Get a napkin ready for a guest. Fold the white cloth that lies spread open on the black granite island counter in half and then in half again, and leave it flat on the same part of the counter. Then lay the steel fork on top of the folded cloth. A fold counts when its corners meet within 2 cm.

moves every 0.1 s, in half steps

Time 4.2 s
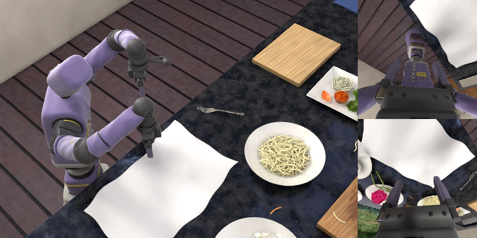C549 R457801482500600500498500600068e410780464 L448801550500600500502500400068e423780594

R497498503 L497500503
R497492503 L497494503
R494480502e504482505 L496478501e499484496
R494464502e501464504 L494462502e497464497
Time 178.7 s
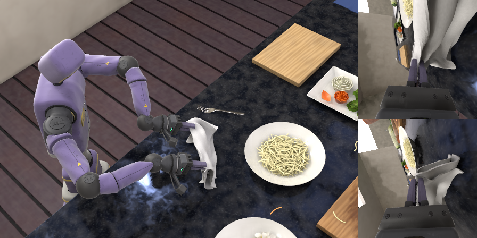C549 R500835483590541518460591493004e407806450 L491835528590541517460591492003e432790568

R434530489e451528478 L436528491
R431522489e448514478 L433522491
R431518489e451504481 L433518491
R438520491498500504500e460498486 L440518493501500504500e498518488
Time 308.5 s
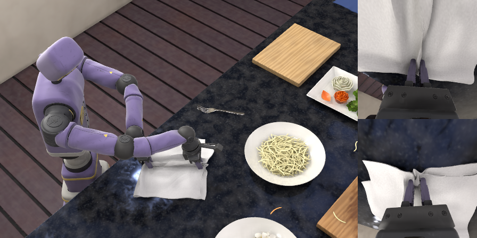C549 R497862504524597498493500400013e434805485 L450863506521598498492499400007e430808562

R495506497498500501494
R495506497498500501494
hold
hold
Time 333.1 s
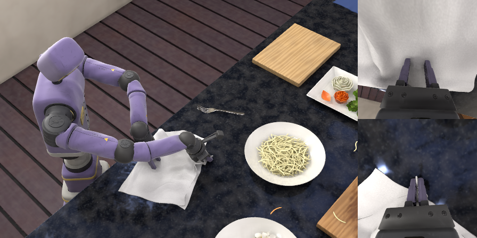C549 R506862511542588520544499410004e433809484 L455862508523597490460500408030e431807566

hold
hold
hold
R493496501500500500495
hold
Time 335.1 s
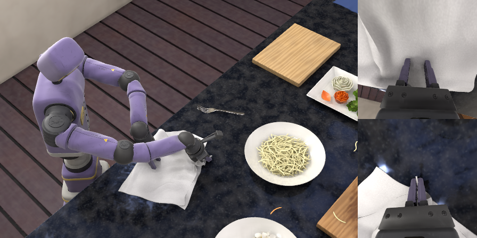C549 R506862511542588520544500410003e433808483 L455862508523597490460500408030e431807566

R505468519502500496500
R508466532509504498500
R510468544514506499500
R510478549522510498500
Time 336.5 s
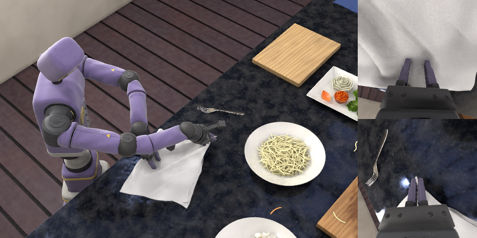C549 R511855531551576539530527409003e434810492 L455862508523597490460500408030e431807566

hold
Re502490506
Re505482506
Re505482509
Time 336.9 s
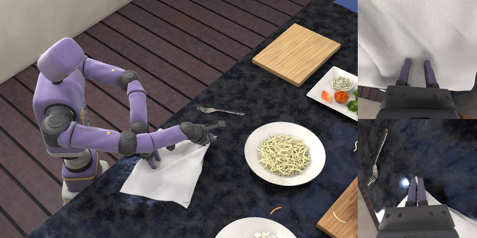C549 R511856531552576539530527409003e435808492 L455862508523597490460500408030e432807566

R494496502
R494500502502500499500e502494512
R493512504503500500500
R493518504504500502500
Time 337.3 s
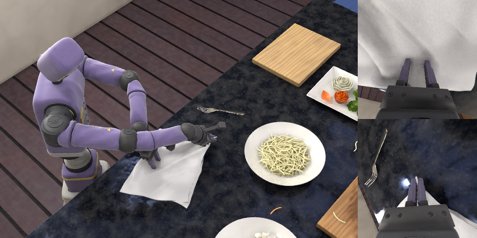C549 R511857531551576541530528409003e435806493 L455862508523597490460500408030e432807566

R493518504504500502500
R493512501503502500515
R492504499503502500514
R492496496500500500528
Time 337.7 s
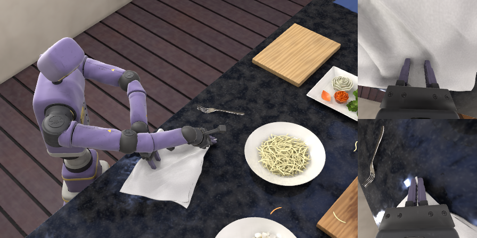C549 R511860531551575542530531410009e435809495 L455862508523597490460500408030e432807566

R494490492
R490482488500500500519
R484472484
R482458484
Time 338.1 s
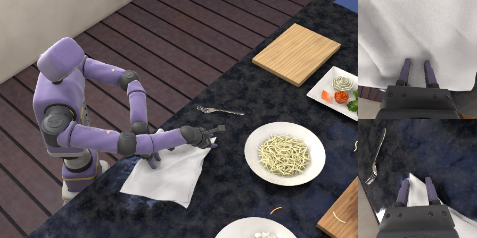C549 R510856528551575542530531409035e435806490 L455862508523597490460500408030e432807566

R479440487
R474438478496502501500
R466458458488508505500
R464480447484512508497
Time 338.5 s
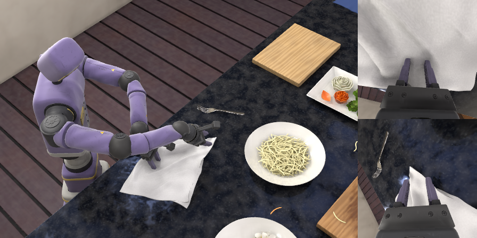C549 R505845521551578536525526407035e432795479 L455862508523597490460500408030e432807566

R473494445478516511507
R478500445475518513505
R479502447473520514500
R478502445476522515500
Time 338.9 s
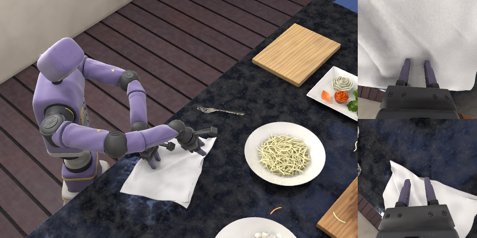C549 R500846508546588514510511401030e430788476 L455862508523597490460500408030e432807566

R476502442477524516500
R469502435481524518497
R463502427488526517500
R453506422494528518500
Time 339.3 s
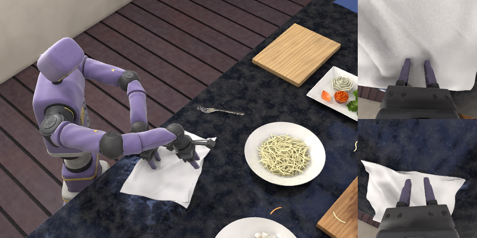C549 R493846493535593497490500401027e428785473 L455862508523597490460500408030e432807566

R445512421497528518500e476514455
R444514427500526516496
R448514434501522514500
R457512448503518513500
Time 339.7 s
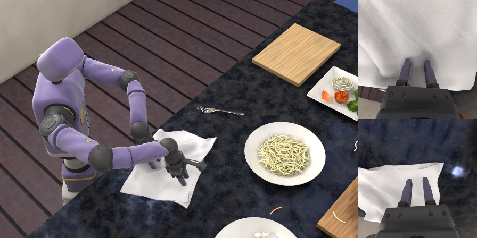C549 R482850477524597492472499404023e421787462 L455862508523597490460500408030e431807566

R464510460503514510500
R473506473502510506500e483518480
R484502487
hold
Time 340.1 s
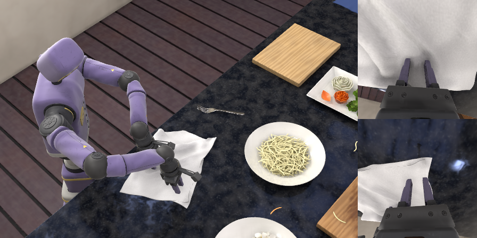C549 R478851472520598493466500406023e417790457 L455862508523597490460500408030e432807566

hold
hold
hold
R500498503
hold
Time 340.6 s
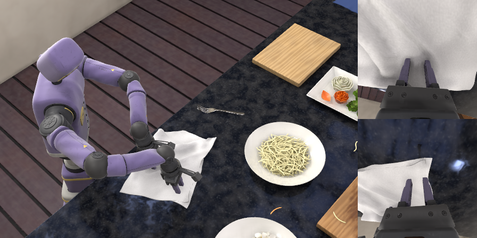C549 R478851472519598493466500406023e417790458 L455862508523597490460500408030e432807566

hold
hold
L497478503500500500497
L499452506
L510438518e507462515
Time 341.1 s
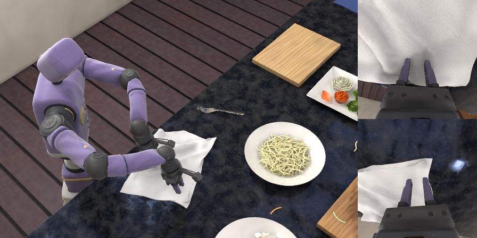C549 R479851472519598493466500406023e418790458 L455858508523597490460500408027e432805567

L521436535
L535452552499500498500
R497498503 L549472566497500497500
L556486571498500494500
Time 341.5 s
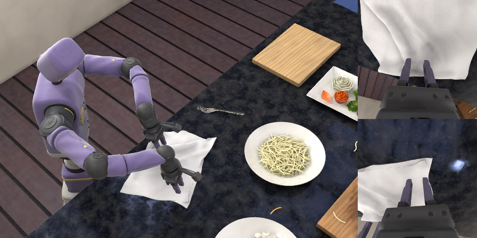C549 R478851472520598493466500406023e418789458 L464847518524597489460499408027e434799577

R497502505 L557494572499500496503
R495508509500500503500 L557502569499500496500
R495514512501500504500 L558512567499500496497
R494524515 L550526557499500496500
